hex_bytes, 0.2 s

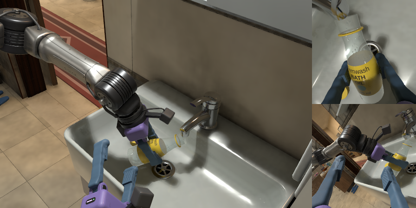R -59 433 350, 1 0 100, 57 82 -1, 74. L 16 564 496, 42 91 -1, -1 0 -100, 46. Camera 1401, 2 64 77, 100 -3 0

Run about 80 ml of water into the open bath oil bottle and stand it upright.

800800800800800800435800800800800800800A2B
